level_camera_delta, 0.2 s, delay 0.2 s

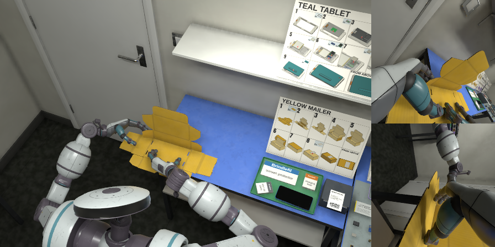R -196 1670 1079, 21 55 81, -95 -7 30, 104, tips 16 -3 153, 27 121 155, 6 120 155. L -337 1627 1188, 84 26 -49, -45 -20 -87, 86, tips 21 -5 153, 30 -112 155, 6 -111 155. Base. Camera 2487, -5 79 61, 100 6 0

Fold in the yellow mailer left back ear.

R501507502499501499501t505499500i503499500m500500500 L500496484500500500498i500502500m500500500 B500500500
